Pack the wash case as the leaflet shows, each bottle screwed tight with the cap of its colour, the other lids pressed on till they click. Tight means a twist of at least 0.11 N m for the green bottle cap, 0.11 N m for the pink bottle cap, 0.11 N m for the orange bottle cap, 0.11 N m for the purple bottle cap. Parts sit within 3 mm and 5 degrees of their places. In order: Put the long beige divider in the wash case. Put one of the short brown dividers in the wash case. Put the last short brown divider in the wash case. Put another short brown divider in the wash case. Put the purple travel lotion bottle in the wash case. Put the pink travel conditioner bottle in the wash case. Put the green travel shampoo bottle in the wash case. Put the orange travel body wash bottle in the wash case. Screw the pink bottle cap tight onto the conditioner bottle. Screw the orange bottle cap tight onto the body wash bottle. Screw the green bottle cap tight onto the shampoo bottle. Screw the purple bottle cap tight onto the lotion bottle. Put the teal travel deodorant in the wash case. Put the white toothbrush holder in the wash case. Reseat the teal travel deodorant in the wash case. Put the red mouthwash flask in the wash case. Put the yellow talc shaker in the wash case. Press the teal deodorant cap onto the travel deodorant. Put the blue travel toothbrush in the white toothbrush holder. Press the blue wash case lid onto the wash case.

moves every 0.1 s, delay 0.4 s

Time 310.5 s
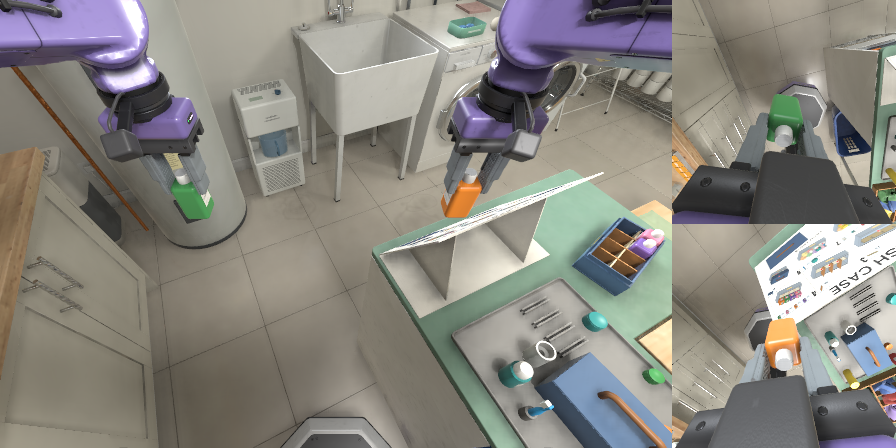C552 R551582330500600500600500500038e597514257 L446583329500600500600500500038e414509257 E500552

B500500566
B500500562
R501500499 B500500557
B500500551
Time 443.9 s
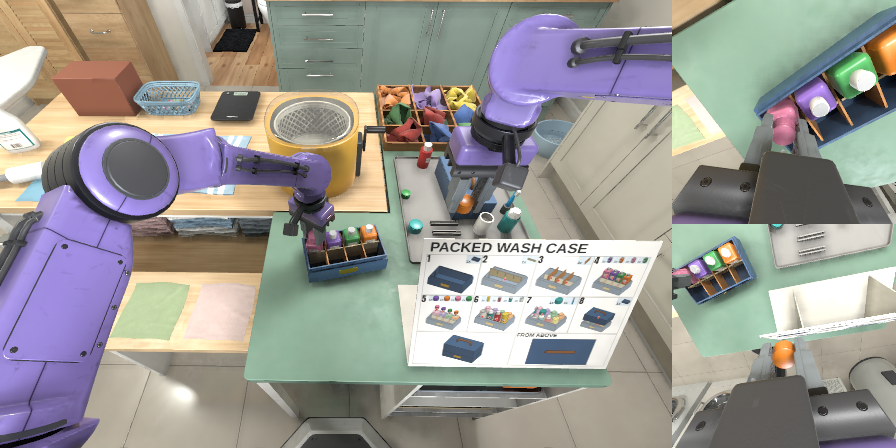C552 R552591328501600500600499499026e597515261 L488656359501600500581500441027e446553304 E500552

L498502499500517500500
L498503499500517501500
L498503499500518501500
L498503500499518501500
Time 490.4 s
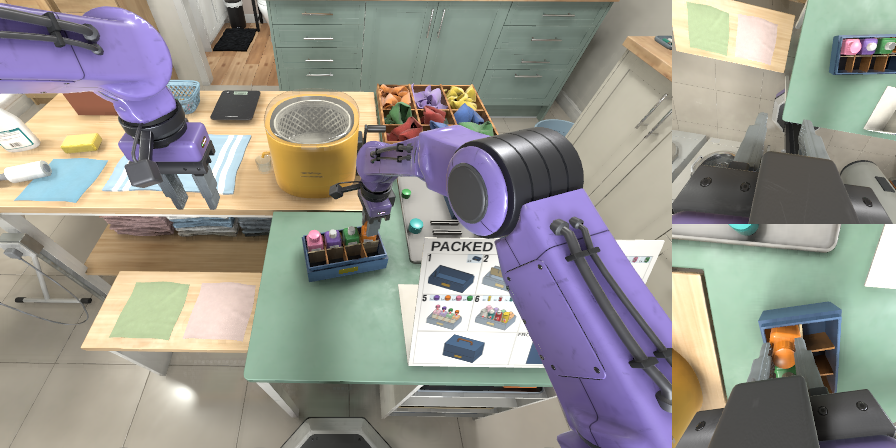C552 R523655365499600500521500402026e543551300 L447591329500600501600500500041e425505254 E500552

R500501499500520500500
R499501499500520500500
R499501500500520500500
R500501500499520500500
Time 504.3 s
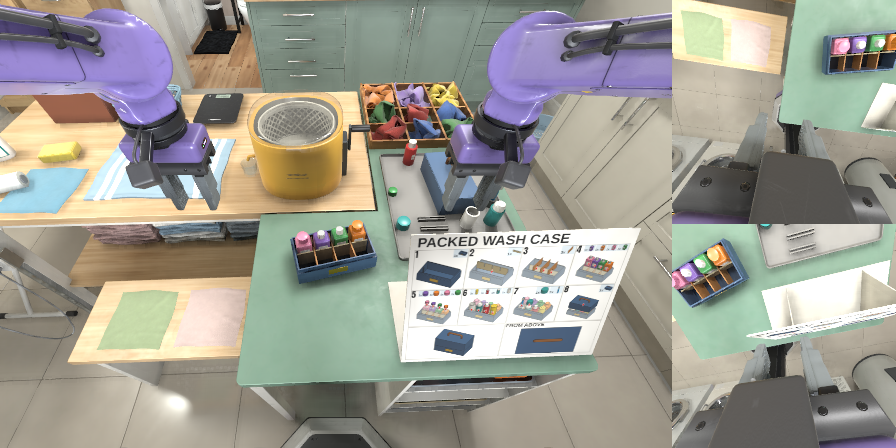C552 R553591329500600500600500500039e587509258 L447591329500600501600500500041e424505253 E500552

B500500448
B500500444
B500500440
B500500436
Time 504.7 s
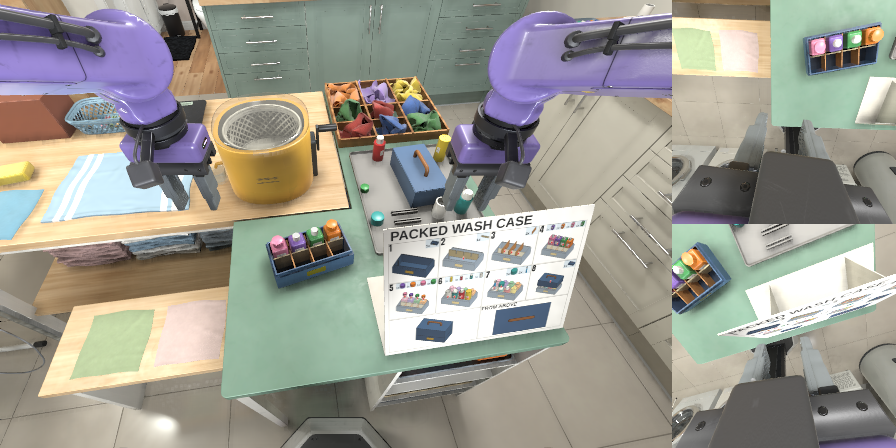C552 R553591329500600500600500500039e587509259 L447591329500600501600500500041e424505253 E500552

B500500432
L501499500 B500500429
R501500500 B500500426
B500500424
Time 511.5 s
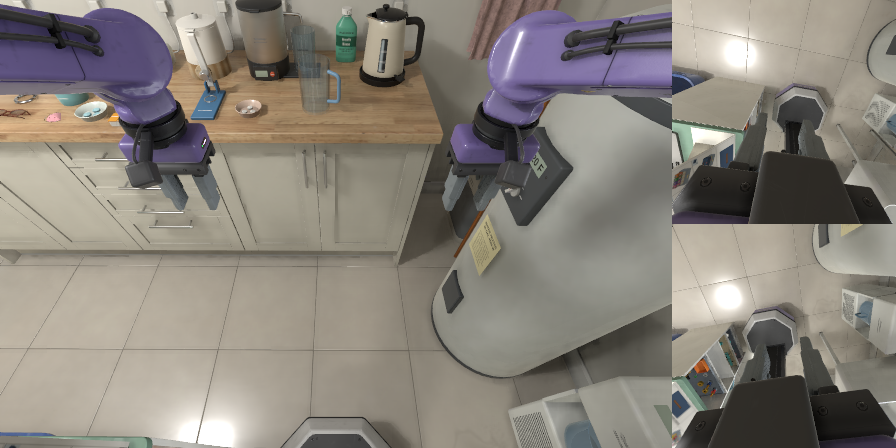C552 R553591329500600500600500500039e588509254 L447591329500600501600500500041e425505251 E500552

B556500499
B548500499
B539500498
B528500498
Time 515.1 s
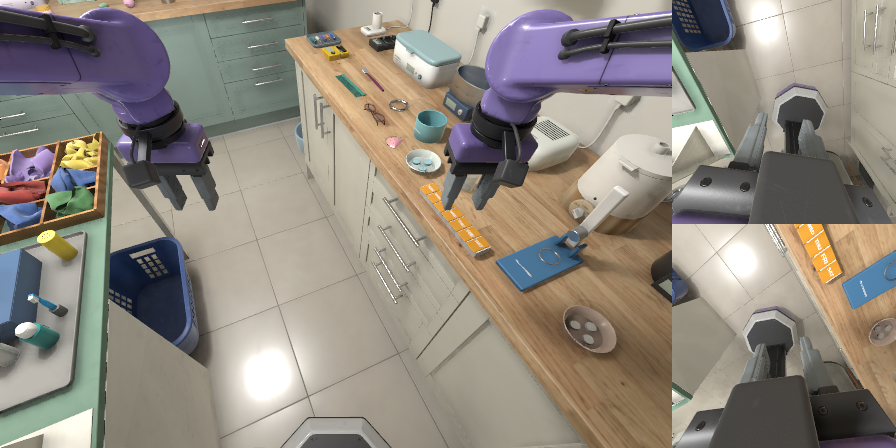C552 R552591329500600500600500500039e588509253 L446591329500600501600500500041e424505254 E500552

B535503561
B533503556
B530502550
B526502544
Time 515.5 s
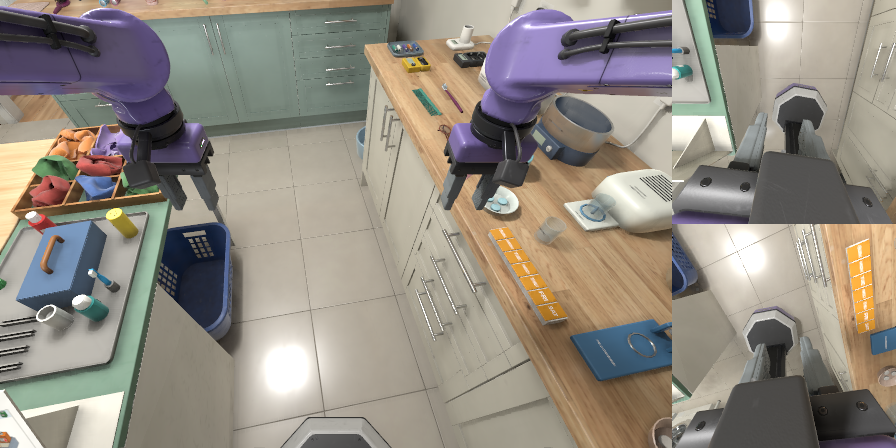C552 R552591329500600500600500500039e588509254 L447591329500600501600500500041e424505253 E500552

L501499499 B523502539
B520502534
L501499499 B516501527
R501500499 B512501520
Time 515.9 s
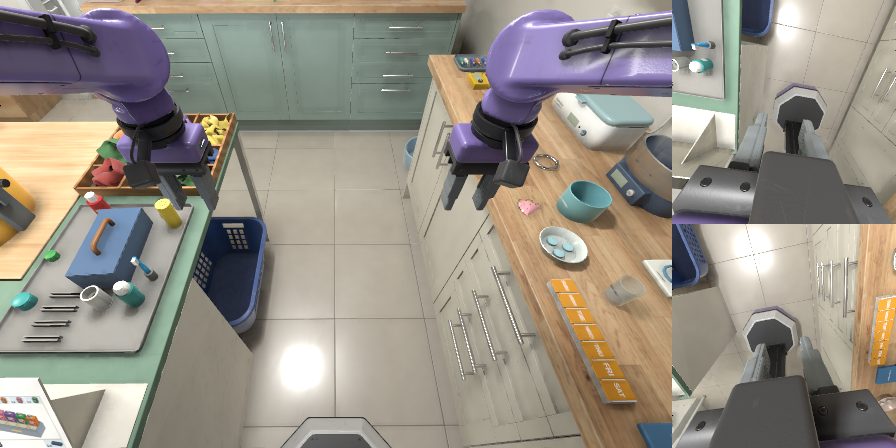C552 R552591329500600500600500500039e588509255 L447591329500600501600500500041e424505253 E500552

B509501515
R502499498 L502499499e505499500 B506501510
B504501505
B511501503
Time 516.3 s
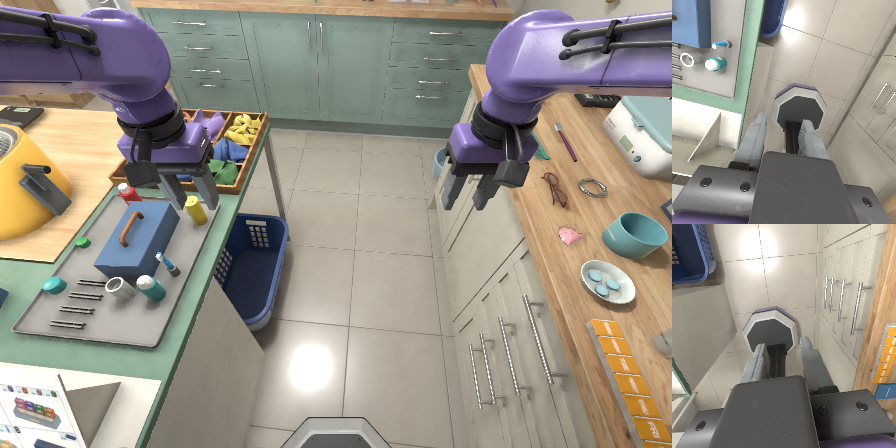C552 R552591329500600500600500500039e588509256 L447591329500600501600500500041e424505253 E500552

B525501502
B540501497
B551500492
B556500492
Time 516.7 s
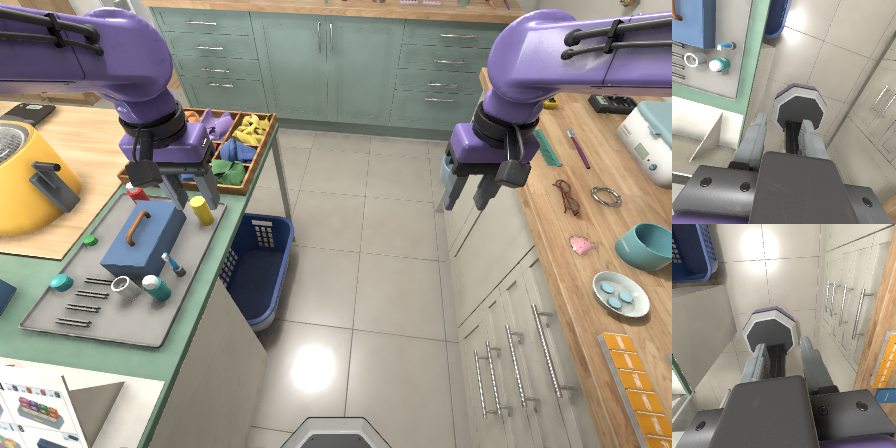C552 R553591329500600500600500500039e588509257 L447591329500600501600500500041e425505254 E500552

B556500492
B549499492
B537499492
B521499494
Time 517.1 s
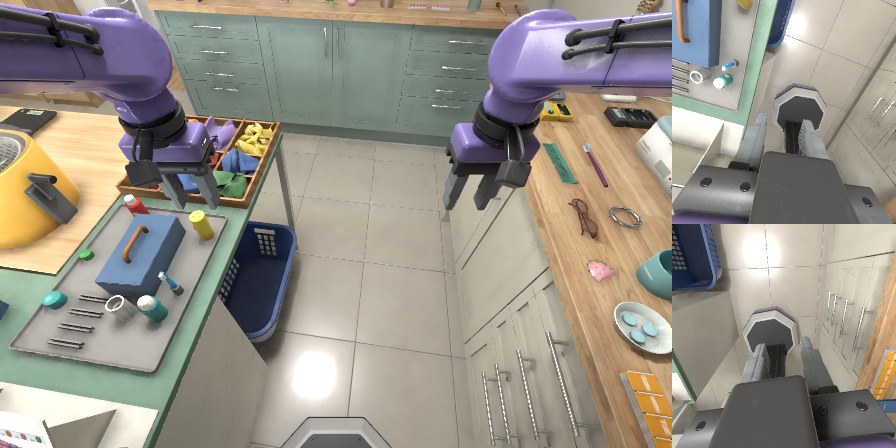C552 R553591329500600500600500500039e588509255 L447591329500600501600500500041e425505251 E500552

R500498495
L500498495
hold
hold
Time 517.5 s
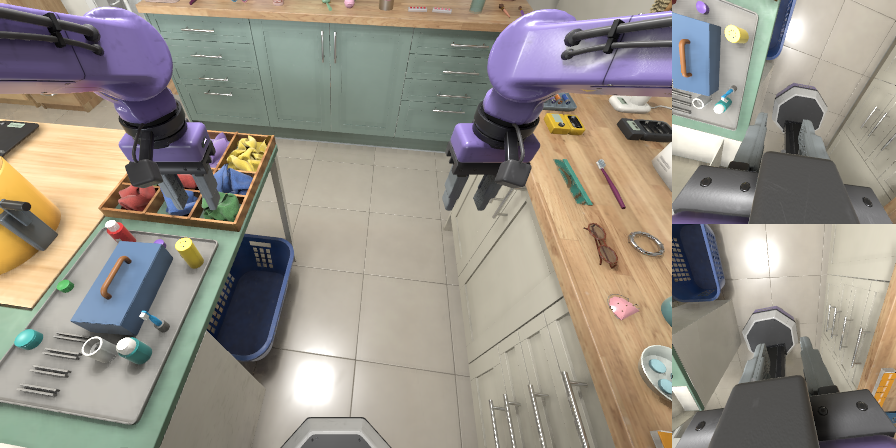C552 R553591329500600499600500500039e588509255 L447591329500600500600500500041e425505251 E500552

hold
hold
hold
hold
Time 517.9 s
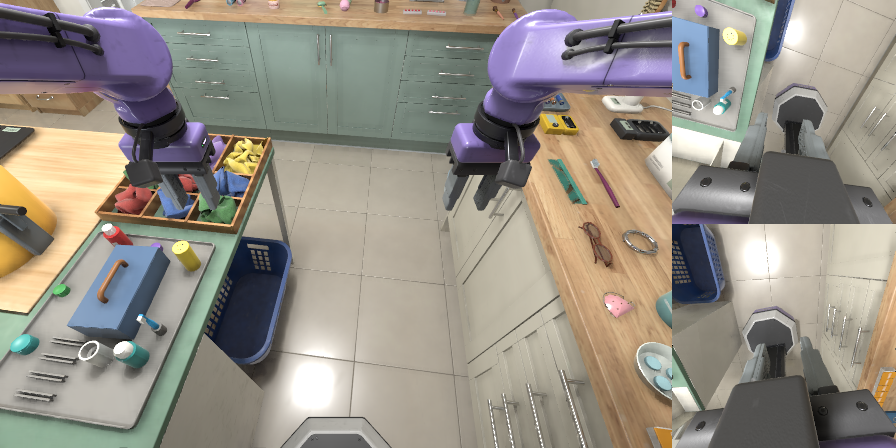C552 R553590329500600500600500500039e587509259 L447590330500600501600500500041e424505255 E500552

hold
hold
hold
B500500500
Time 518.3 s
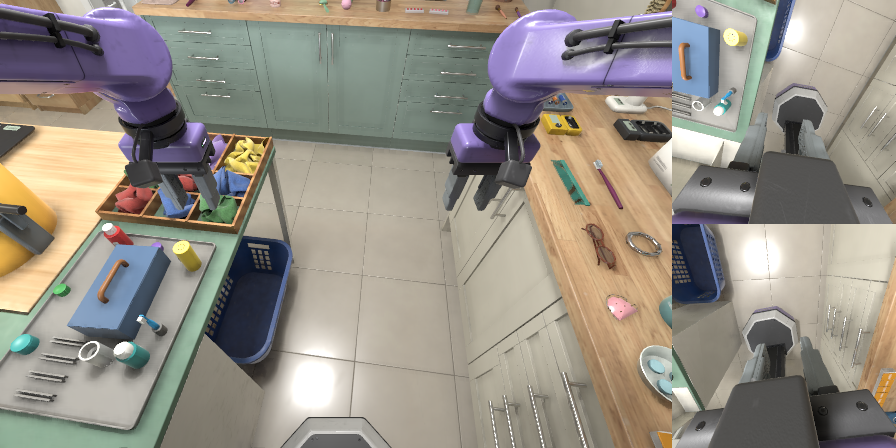C552 R553591329500600500600500500039e588509257 L447591329500600501600500500041e425505254 E500552

B505500499
B514500497
B525500495
B535500493
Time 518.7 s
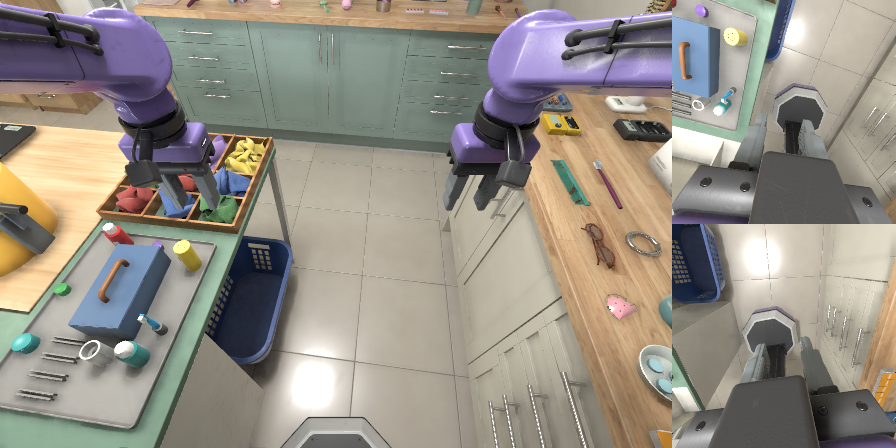C552 R553591329500600500600500500039e588509257 L447591329500600501600500500041e425505254 E500552

B544500491
B552499489
B559499487
B564499487
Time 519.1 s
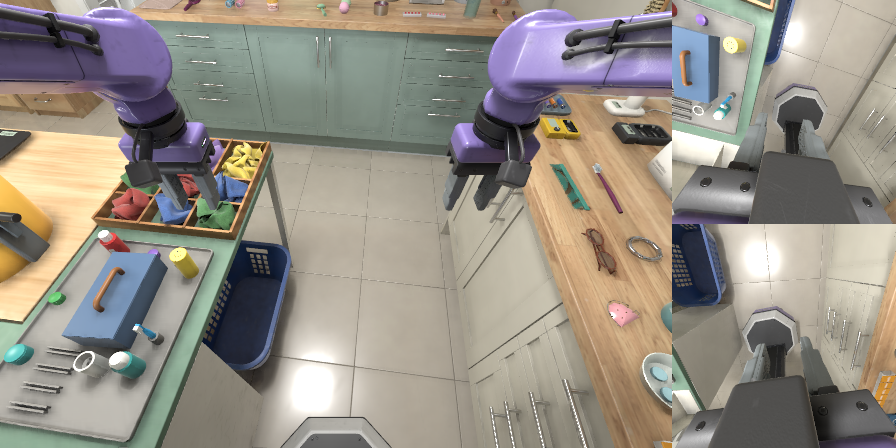C551 R553590329500600501600500500039e588509257 L447590330500600501600500500041e425505254 E500552

B567499488
B569499487
B569499487
B567499487
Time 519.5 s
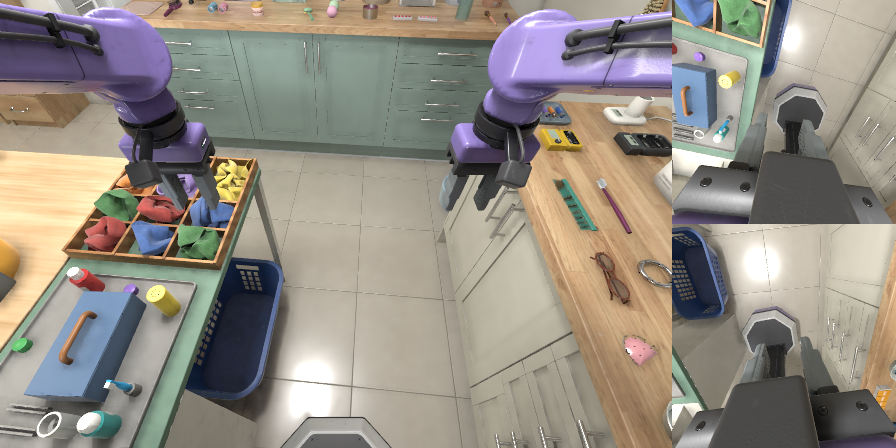C552 R553591329500600500600500500039e588509255 L447591329500600501600500500041e425505251 E500552

B563499488
B558499489
B551499490
B542500492
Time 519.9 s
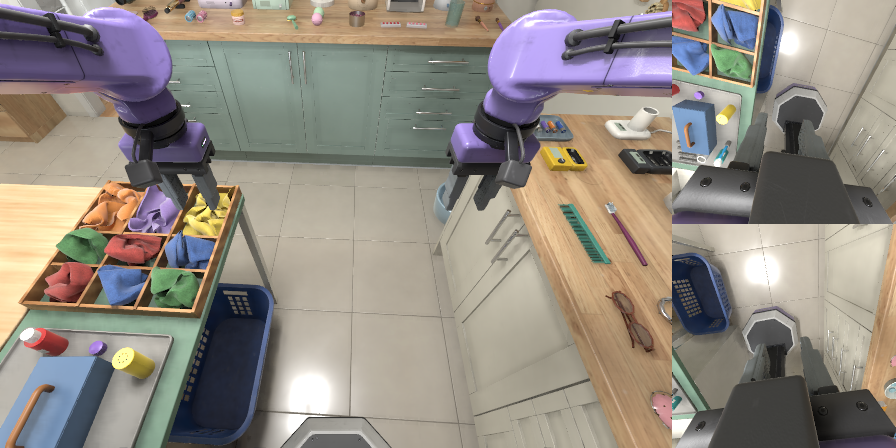C552 R553591329500600500600500500039e588509254 L447591329500600501600500500041e425505250 E500552

B533500495
B523500496
B512500497
B503500501
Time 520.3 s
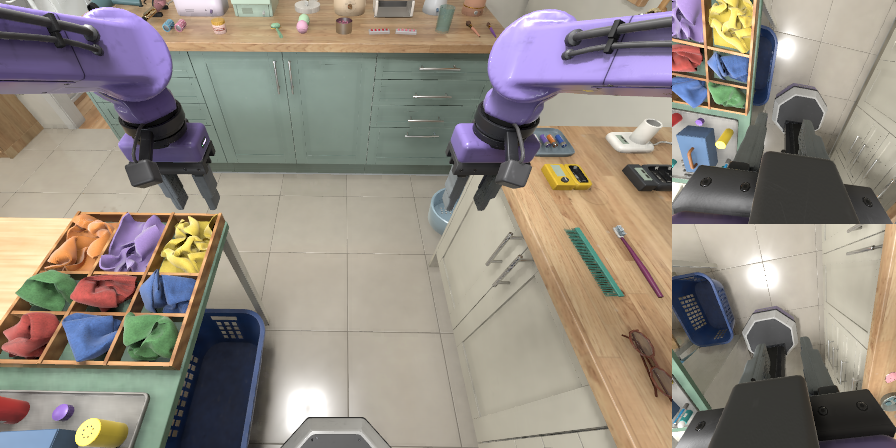C552 R553591329500600500600500500039e588509255 L447591329500600500600500500041e424505251 E500552

B499500508
B499500518
B500500527
L498501502e495501500 B500500536
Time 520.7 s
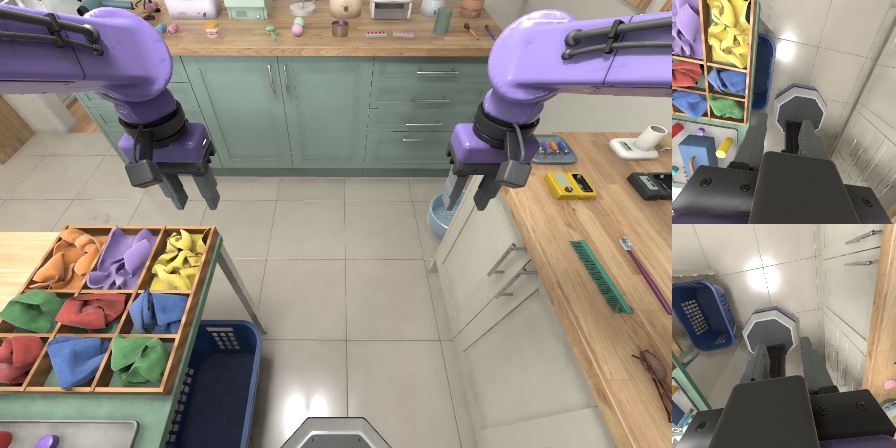C552 R553591329500600500600500500039e588509256 L447591329500600500600500500041e425505253 E500552

R498501502 Le494502501 B500500544
B500500552
R498499499 L499499498 B500500559
B500500565
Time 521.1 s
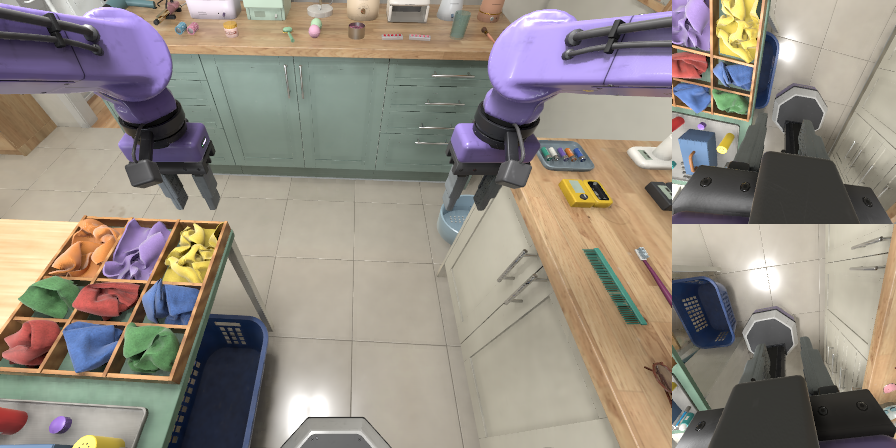C552 R553591329500600500600500500039e588509257 L447591329500600501600500500041e425505255 E500552

L499500499 B500500570
B500500575
B500500579
B500500582
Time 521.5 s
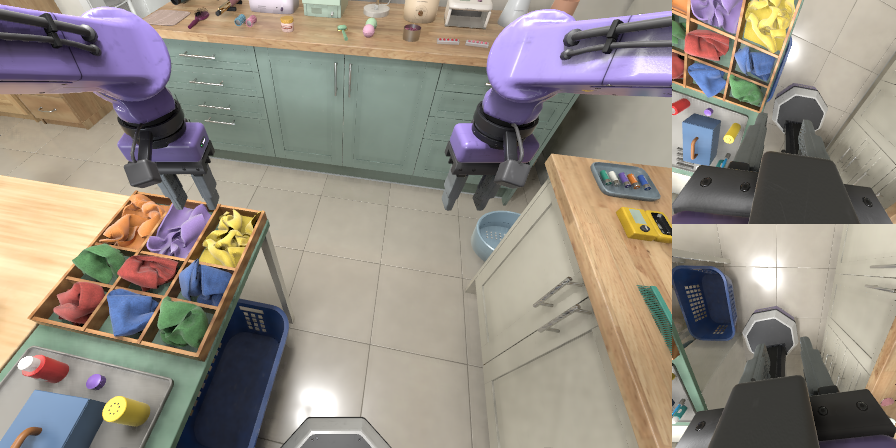C552 R552591329500600500600500500039e588509256 L447591329500600501600500500041e424505256 E500552

R499499499 B500500583
B500500584
B500500584
B500500583
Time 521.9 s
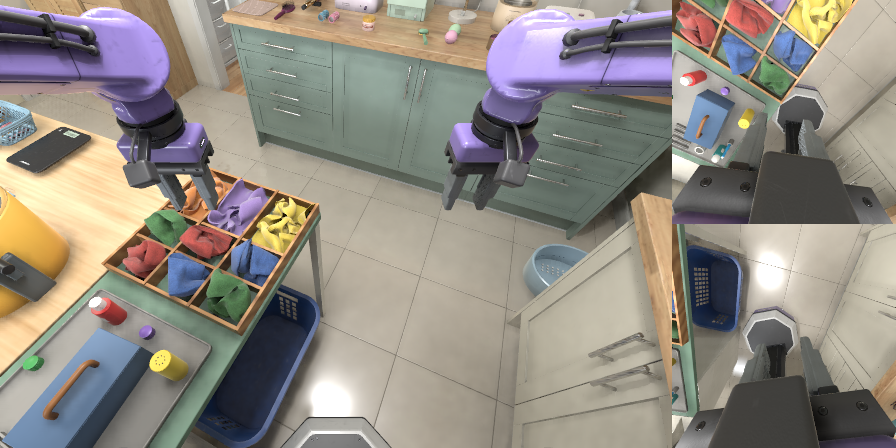C552 R552591329500600500600500500039e589509255 L446591329500600501600500500041e424505256 E500552

B500500581
B500500578
B500500573
B500500568
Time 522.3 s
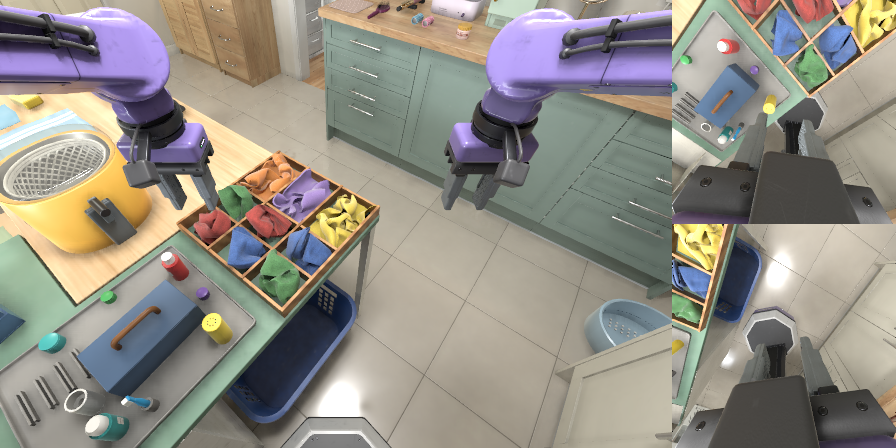C552 R552591329500600500600500500039e589509255 L447591329500600501600500500041e424505256 E500552

B500500562
B500500556
R501500500 B500500548
L501500500 B500500540
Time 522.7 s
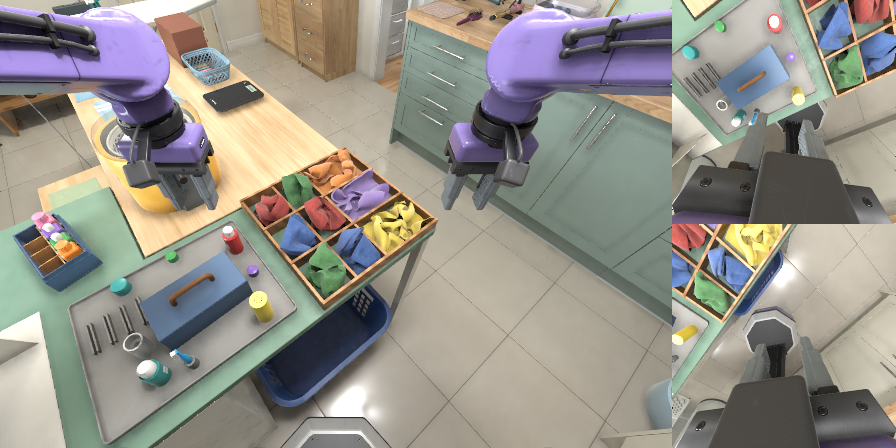C552 R552591329500600500600500500039e589509256 L447591329500600501600500500041e424505256 E500552

B500500532
R502500499 B500500523
B500500514
R502500499 L502499500e506498500
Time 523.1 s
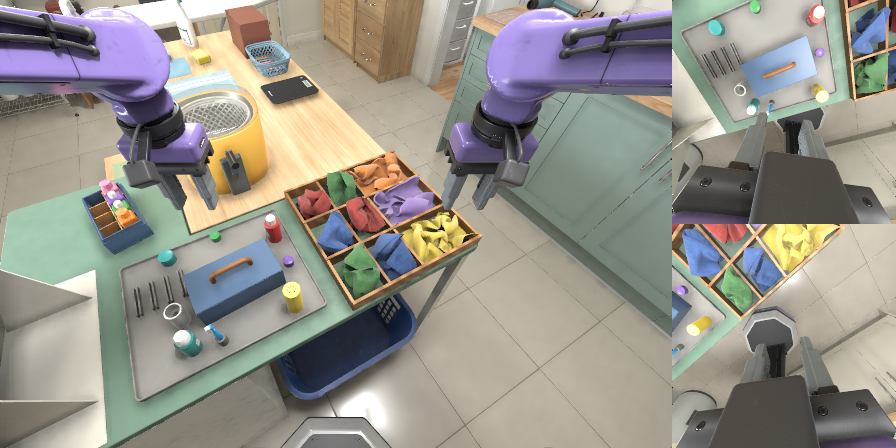C552 R552591329500600500600500500039e588509256 L447591329500600501600500500041e424505255 E500552

hold
hold
hold
hold
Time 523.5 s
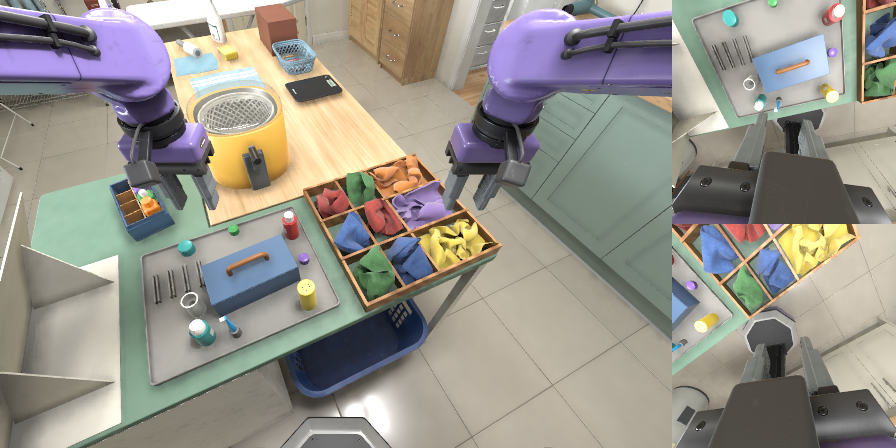C552 R553591329500600500600500500039e588509257 L447591329500600501600500500041e423505254 E500552

hold
R496502501500497500500 L499503503500499500503
R493504502500494500500 L498506506
R487507505500489500500 L497511511500498500494
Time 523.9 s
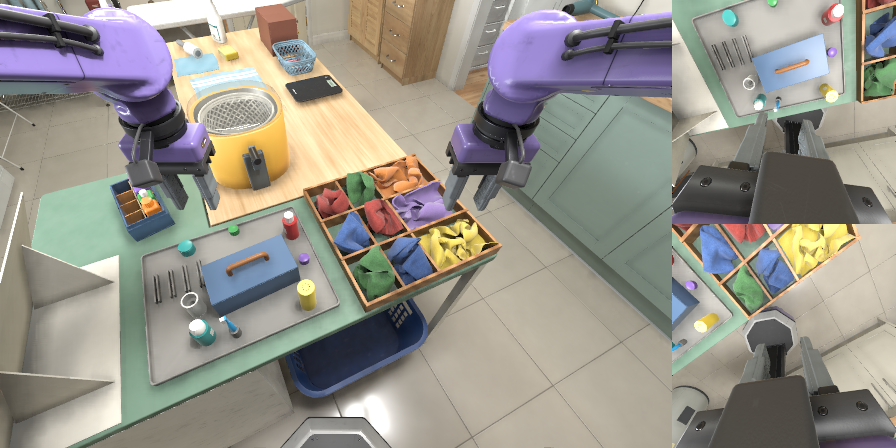C552 R553591329500600500600500500039e587509257 L447591329500600501600500500041e424505254 E500552

R481509507500486500500 L495514514500497500500
R476512509500483500500 L493517517500496500500
R475515510500481500500 L492519519500496500500
R474516510500479500500 L492520520500496500500
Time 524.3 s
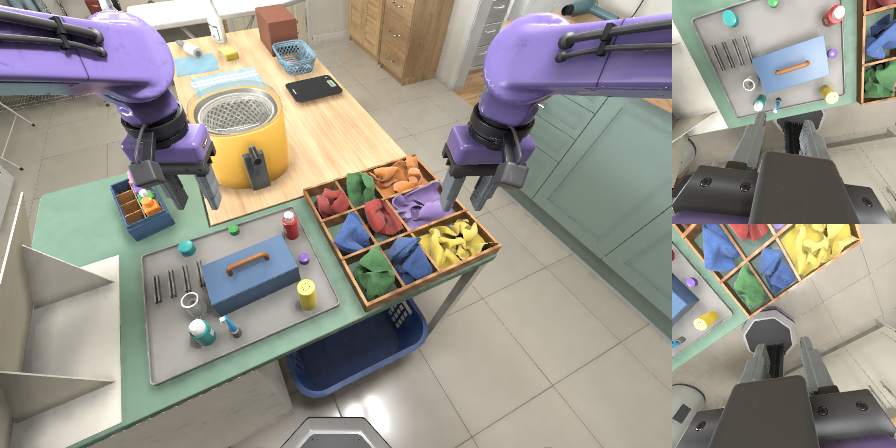C552 R551592329500600500600500504039e587509259 L447592330500600501600500501044e425505255 E500552

R474516509500479500500 L493520520500495500500
R474516509500479500500 L493520519500495500500
R473516508501479501500 L492520519501495500500
R473516508501479501500 L492520519501496500500
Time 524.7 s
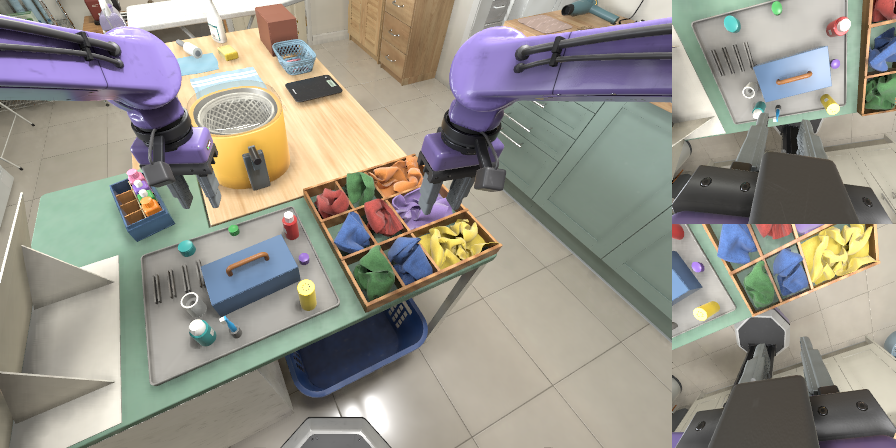C552 R544596332500600500597500524039e585511265 L444598336500600500600500505038e426507261 E500552

R473516508501479501500e492514522 L493521519501496500500
R473516508500479500500e491515523 L493521519500496500500
R473516508500479500500 L493521520500495500500
R473515509500479500500 L493520521500495500500
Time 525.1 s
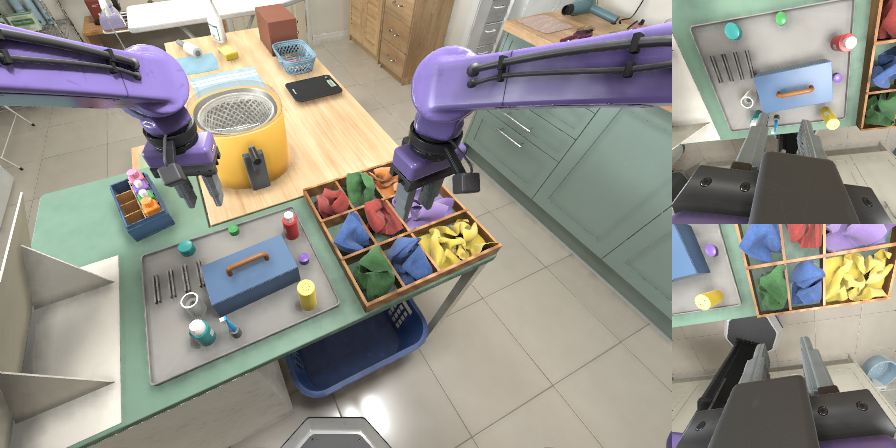C552 R535602335500600500588500548039e581514273 L442605343500600500599500511038e426511269 E500552

R473515509500479500500 L492520521501495500500
R473515509500479500500 L492519520501496500500
R473515509500479501500 L492519520501496500500
R473516509501479501500 L493519520500496500500
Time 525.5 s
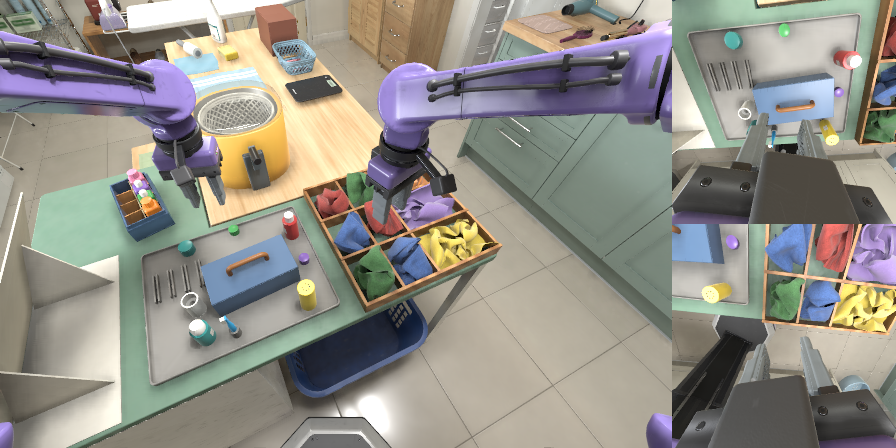C552 R525607338501600500573500568039e578519280 L439612350500600500599500516038e427516276 E500552

R474516509501479501500 L493520521500495500500
R474516509501479500500 L493521521500495500500
R474515509500479500500 L493521520501495500500
R473514509500479500500 L493521519501496500500
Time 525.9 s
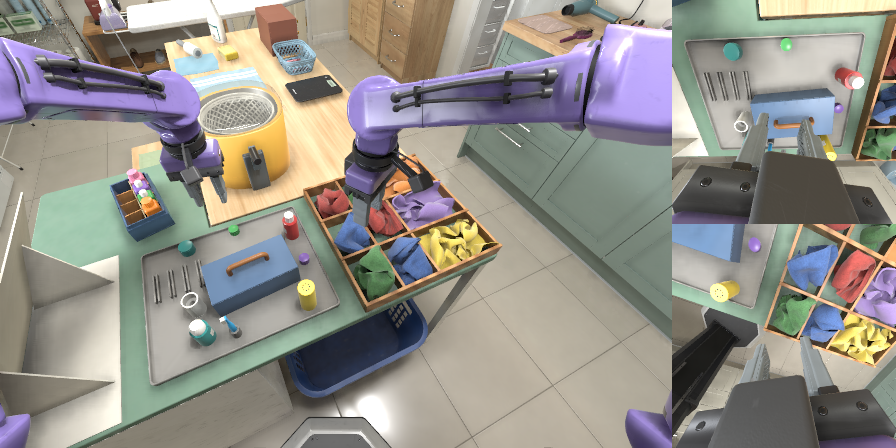C552 R516612342501600499553500585039e572525287 L437619357500600500598500521038e427521284 E500552

R473515509500479500500 L493520519501496500500
R473515508500479501500 L493520518500496500500
R473516509501480501500e483525513 L494520518500495500500
R472515509501480501500 L495523515500496500500
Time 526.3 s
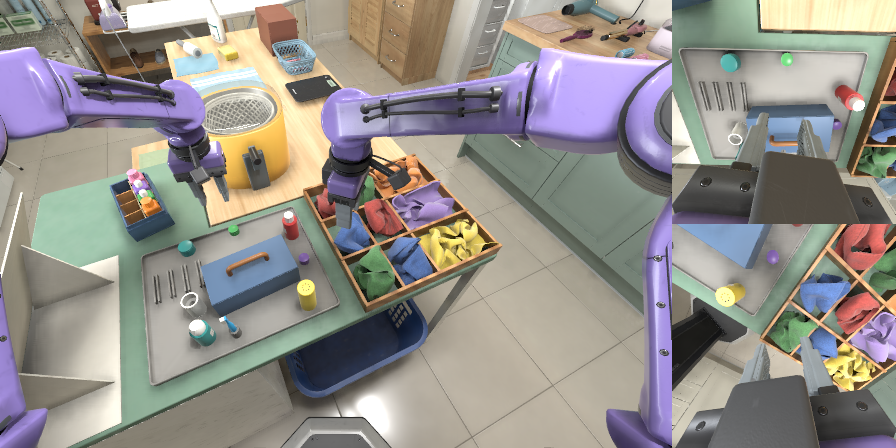C552 R507618345501600500530500595039e566531293 L434626364500600500596500527038e428529290 E500552

R472516510501479500500 L496525513501496500500
R473517510500479500500 L496527510
R475520509500479500500 L496527507501498500500
R478529507500482500500 L497528506500498500500
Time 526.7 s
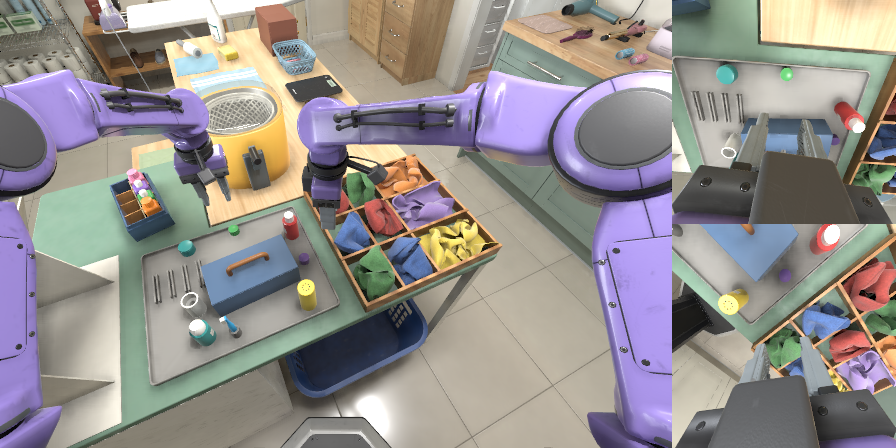C552 R498623348500600500506500600039e560539298 L432633370500600500595500532038e428537296 E500552

R483539505501484500500 L498529506500497500500
R486549504501486501500 L498530505
R488553504501486501500 L498529505501498500500
R489552503501487501500 L499527504501498500500
